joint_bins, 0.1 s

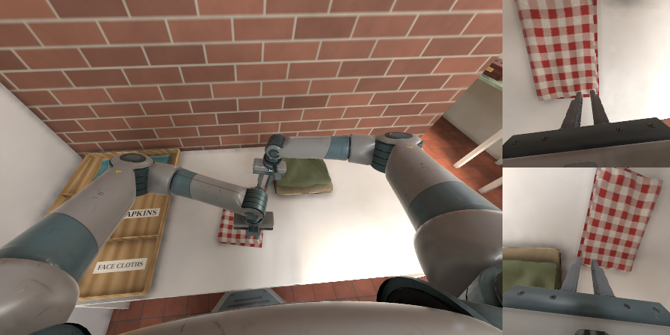R joints 67 31 -95 94 71 -67 -107, 589 -115 870, 2 14 -99, 13 98 14, 26. L joints 66 9 -108 113 59 -81 103, 373 -45 864, 0 0 -100, -14 -99 0, 20. Torso joints 862. Base. Head -7 51. Camera 133 -10 1582, 63 -7 -78, -11 -99 0

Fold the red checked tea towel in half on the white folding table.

128 128 128 128 128 128 128 51 129 128 127 128 129 129 128 40 128 128 128 128 128 128
